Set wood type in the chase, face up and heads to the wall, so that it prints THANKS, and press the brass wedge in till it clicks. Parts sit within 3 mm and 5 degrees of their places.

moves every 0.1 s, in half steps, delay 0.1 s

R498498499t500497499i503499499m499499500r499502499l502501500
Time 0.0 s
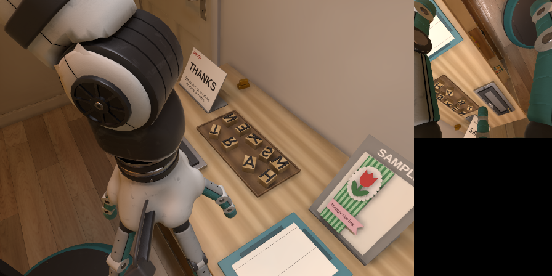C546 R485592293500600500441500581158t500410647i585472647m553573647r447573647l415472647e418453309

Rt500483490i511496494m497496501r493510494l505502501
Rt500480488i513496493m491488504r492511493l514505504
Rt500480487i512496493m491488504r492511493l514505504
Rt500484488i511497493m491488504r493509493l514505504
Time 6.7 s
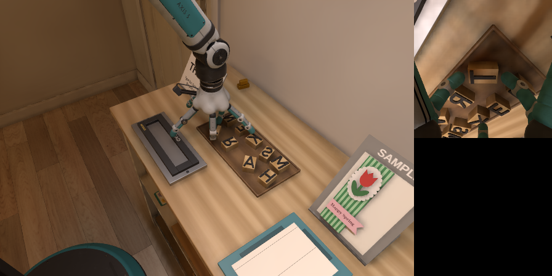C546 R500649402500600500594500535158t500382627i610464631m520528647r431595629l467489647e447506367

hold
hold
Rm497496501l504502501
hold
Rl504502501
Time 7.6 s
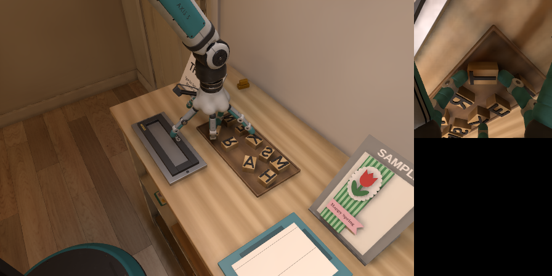C546 R500649402500600500594500535158t500382627i610464631m517523649r431595629l472491649e447507367

hold
Rm496496500l505503500
Rm495495499l506503499
Rm495495498
hold
R499496497
R499482497
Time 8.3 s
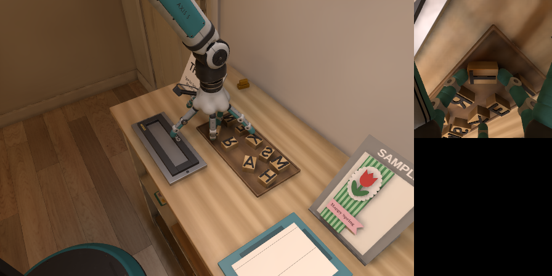C546 R500649402500600500594500535158t500382627i610464631m517522651r431595629l473491651e447506367

R497464496500498500500
R495454491500484500500
R492456485500468500500
R486468478500452500500
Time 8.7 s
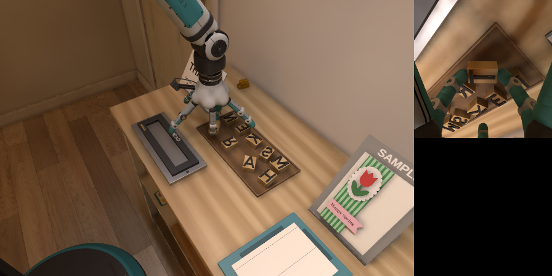C546 R499642401500600500590500543158t500382627i610464631m517522651r431595629l473491651e446501366

R481482474500442500500
R478490472500440500500
R478494472499440502500
R480496473499438502500
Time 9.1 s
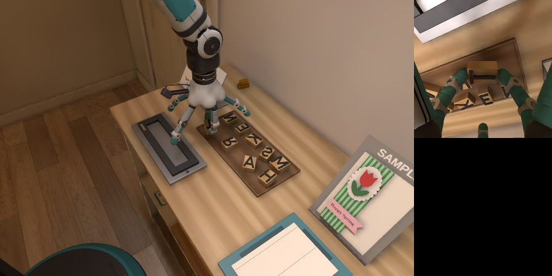C546 R495639396500600500565500576158t500382627i610464631m517522651r431595629l473491651e444494363

R481496474500438500500
R483496474500440500500
R482496476500440500500
R482496476500438500500
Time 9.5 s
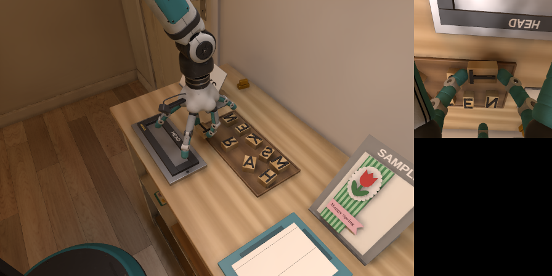C546 R492638390500600500525500597158t500382627i610464631m517522651r431595629l473491651e444491361

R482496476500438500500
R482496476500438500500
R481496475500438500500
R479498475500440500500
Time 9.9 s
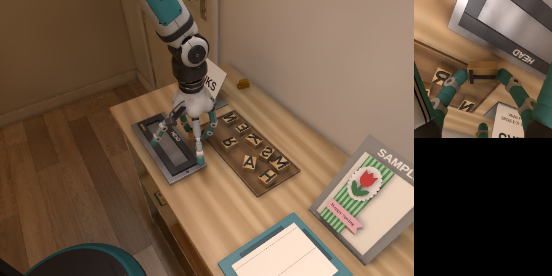C546 R488638386500600500479500598158t500382627i610464631m517522651r431595629l473491651e443488359

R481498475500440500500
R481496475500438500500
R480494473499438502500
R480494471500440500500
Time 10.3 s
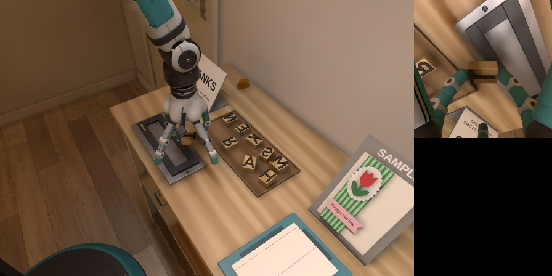C546 R484638381500600500437500578158t500382627i610464631m517522651r431595629l473491651e442485357

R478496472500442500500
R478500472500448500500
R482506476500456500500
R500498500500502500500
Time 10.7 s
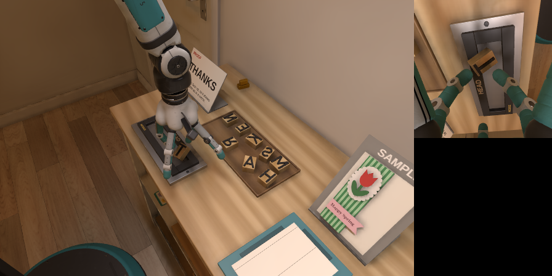C546 R479637375500600500412500547156t500382627i610464631m513518649r431595629l478493650e441482355

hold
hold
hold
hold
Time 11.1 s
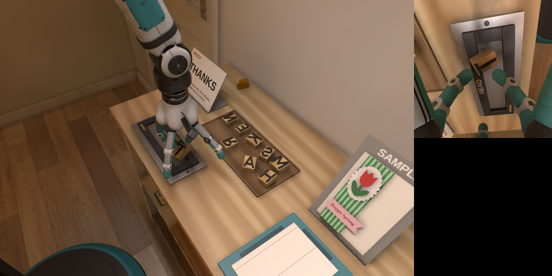C546 R480637376500600500414500551156t500382627i610464631m512518649r431595629l478494650e441482355

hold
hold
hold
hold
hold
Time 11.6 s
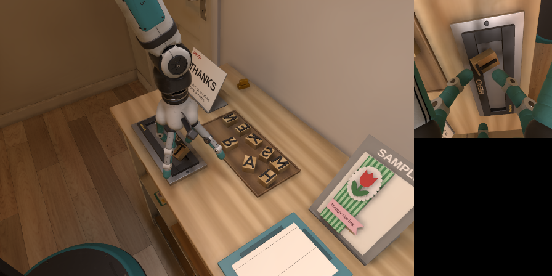C546 R480637376500600500414500551156t500382627i610464631m512518649r431595629l478494650e441482355

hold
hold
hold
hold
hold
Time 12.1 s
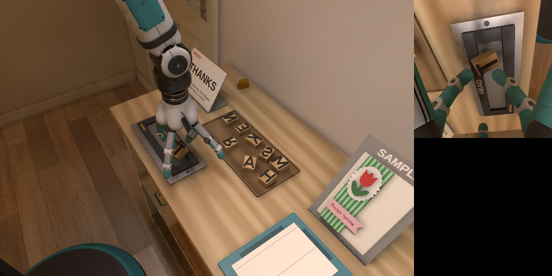C546 R480637376500600500414500551156t500382627i610464631m512518649r431595629l478494650e441482355

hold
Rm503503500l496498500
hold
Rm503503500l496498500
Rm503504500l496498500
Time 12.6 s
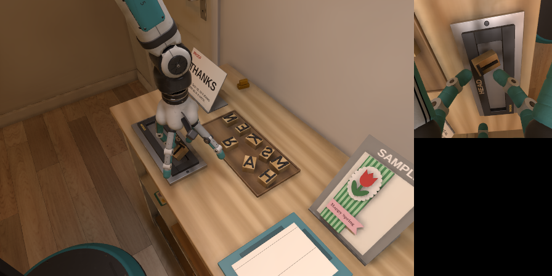C546 R480637376500600500414500551157t500382627i610464631m514519649r431595629l476492650e441482355

Rl496498500
Rm503504500l496499500
Rm503504499l496499499
Rm503504499l496499499
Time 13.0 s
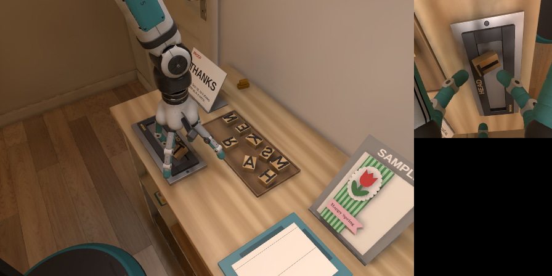C546 R480637376500600500414500551158t500382627i610464631m517523649r431595629l472490650e441482355

Rm503504499l496499499
Rm501501499l498499499
Rm500500499l500500499
Rl501500498
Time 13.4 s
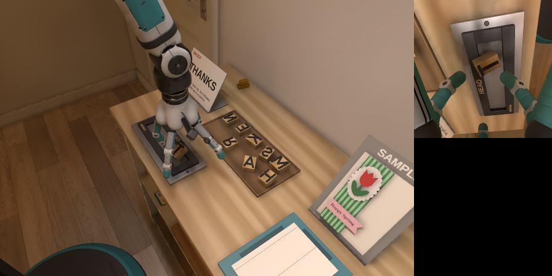C546 R480637376500600500414500551158t500382627i610464631m520527648r431595629l468489648e441482355

R499498497
hold
Re496502498
Re493504497
Re489506495
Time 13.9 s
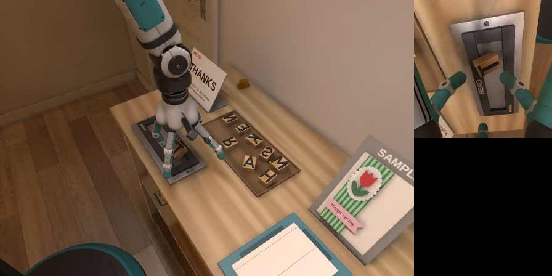C546 R480637376500600500414500551158t500382627i610464631m519526647r431595629l469490646e441483355

Re487506494
R499496497e487508494
Re485508491
Re483512490
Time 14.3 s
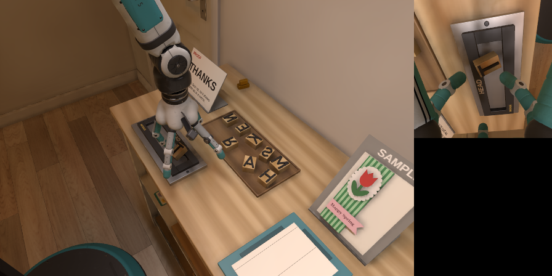C546 R480637376500600500414500551158t500382627i610464631m519526647r431595629l469490646e439484354

Re480514491
Re480514491
R498498499e480514491
Re480516491
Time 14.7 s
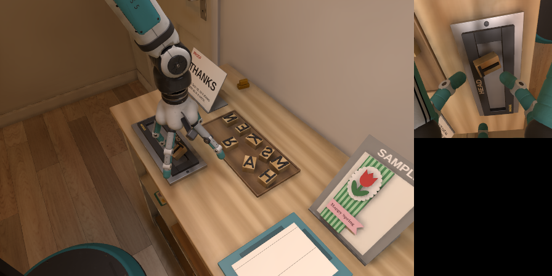C546 R480637376500600500414500551158t500382627i610464631m519526647r431595629l469490646e435486351

Re479516488
Re479518488
Re479518488
Re479520488
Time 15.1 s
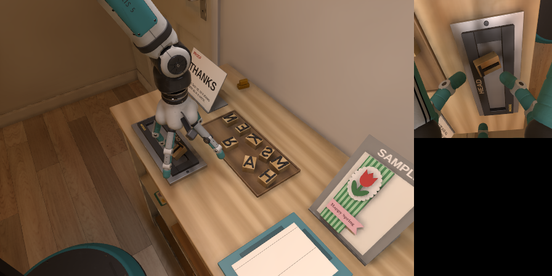C546 R480637376500600500414500551158t500382627i610464631m519526647r431595629l469490646e430489349

Re479520488
R499500497e483518490
Re488516492
Re491512496
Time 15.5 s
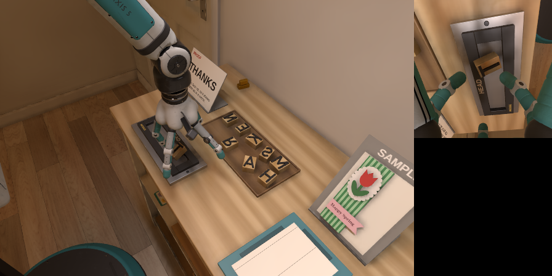C546 R480637376500600500414500551158t500382627i610464631m519526647r431595629l469490646e425493346

Re493510497
hold
hold
hold
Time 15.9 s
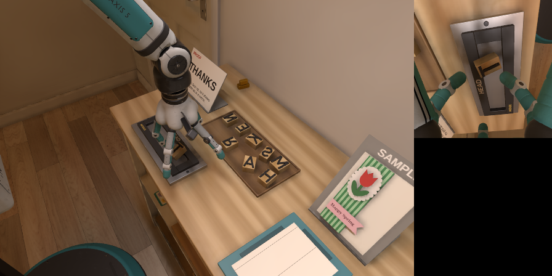C546 R480637376500600500414500551158t500382627i610464631m519526647r431595629l469490646e423495345

hold
hold
hold
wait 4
R496502500503492493500
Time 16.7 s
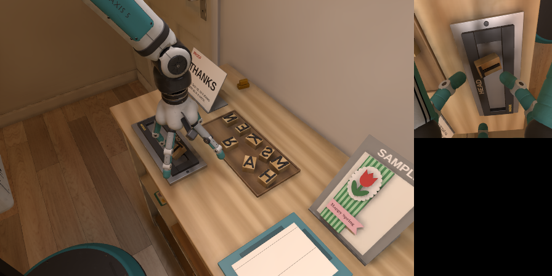C546 R480637376500600500414500551158t500382627i610464631m519526647r431595629l469490646e424495345

R491506500506484487500
R487508500507480486500
R485508499505478485500
R484512501505478485500
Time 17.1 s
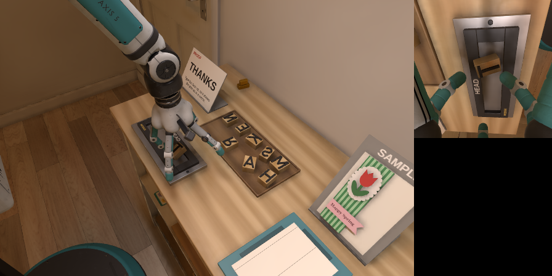C546 R478639376508600504409506541158t500382627i610464631m519526647r431595629l469490646e422494345

R484514501508480484500
R487516500508482484500
R489516499507482486500
R494516499503488493500
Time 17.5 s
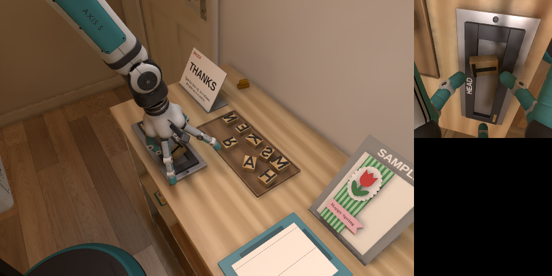C546 R476642377519598510405515527158t500382627i610464631m519526647r431595629l469490646e420492345

R500514500502496496500
R504512500
R503512499
R503508499
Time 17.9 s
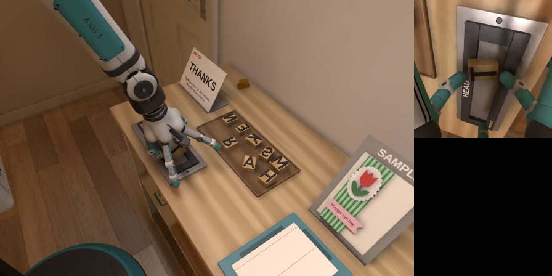C546 R476645378521597512404518524158t500382627i610464631m519526647r431595629l469490646e421494346

R500504500
hold
Rm501501500
R501500498m501503500
Rm501504501
Rm501503501l504502501
Rm497497501
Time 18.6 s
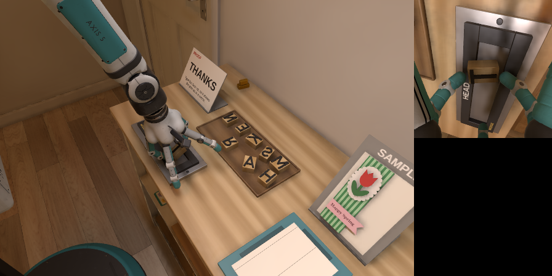C546 R476646378521597512405518524158t500382627i610464631m519526646r431595629l469490646e423495347

Rl504502501
Rl504501501
Rm498498500l505501501
Rm498498500
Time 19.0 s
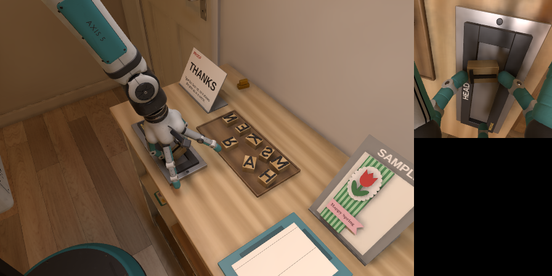C546 R476646378521597512405518524158t500382627i610464631m517524647r431595629l472491648e423495347

Rl504502500
Rm498497500l504502500
Rl504503500
Rl505504500
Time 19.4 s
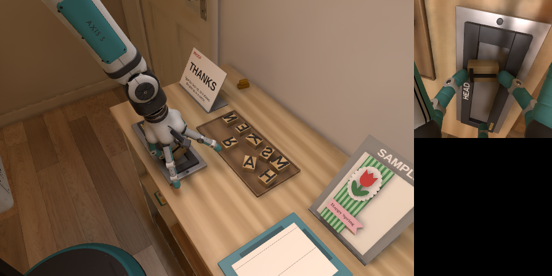C546 R476646378521597512405518524158t500382627i610464631m517524648r431595629l473490650e423495347

hold
hold
R499494497499500502500
R500488496498502504500
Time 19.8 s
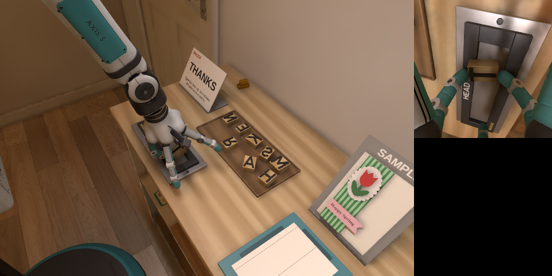C546 R476646378521597512405518524158t500382627i610464631m517523648r431595629l473491651e423495347

R503482493495506506500
R506480487493508510500
R505482485492510512500
R506486483491512514500
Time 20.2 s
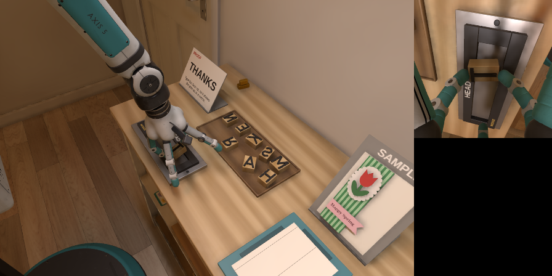C546 R476643376516598508405514527158t500382627i610464631m518523648r431595629l474492651e421494346

R506492483491510514500
R507496486492510512500
R503498488493508510500
R502498492494506508500
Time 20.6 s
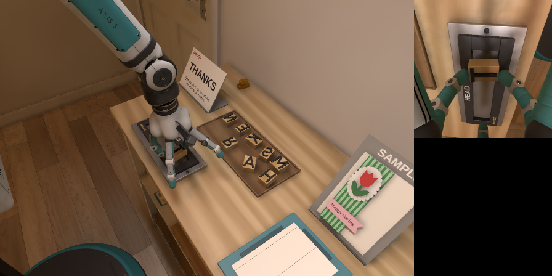C546 R478642373507600501406506534158t500382627i610464631m518523648r431595629l474492651e423494345

R501498494
hold
hold
hold
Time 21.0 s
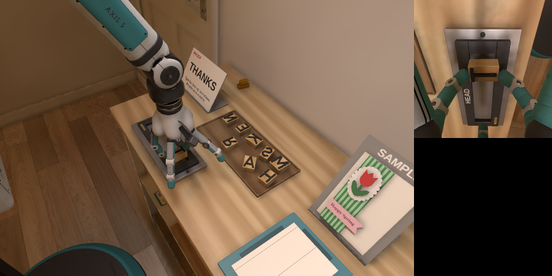C546 R478641372504600499407504536158t500382627i610464631m518523648r431595629l474492651e424495345

R500500500500502500500
R502502501500504500500
R502508501
R500512500
R501514498
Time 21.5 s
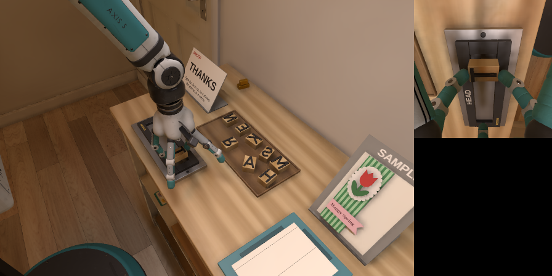C546 R478642372504600498408504538158t500382627i610464631m518523648r431595629l474492651e425496346

R499514497
R499510497
R499506497
R502504496
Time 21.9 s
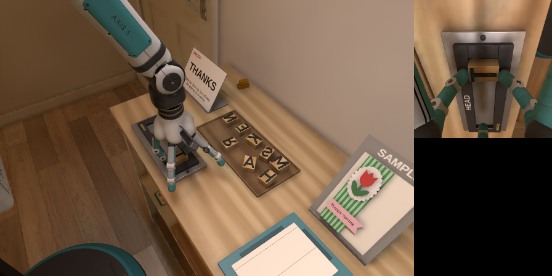C546 R478646372504600498408504538158t500382627i610464631m518523648r431595629l474492651e427498347

R503504495
hold
R499500497
hold
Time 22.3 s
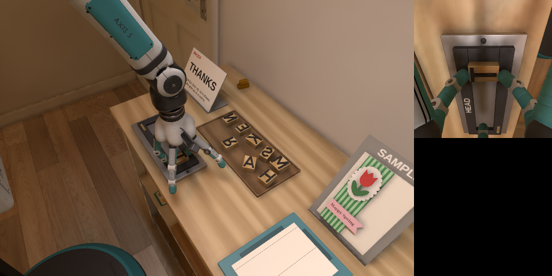C546 R479647372504600498408504538158t500382627i610464631m518523648r431595629l474492651e427498347

hold
hold
hold
R498500499
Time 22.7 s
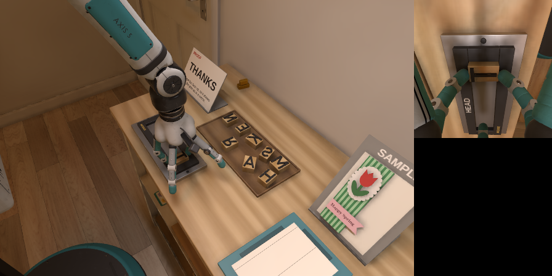C546 R479647372504600498408504538158t500382627i610464631m518523648r431595629l474492651e427498347

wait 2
R499500497
hold
Rt500501501i494502505m502502500l497499500
Rt500513511i493502506m503504500l495498500
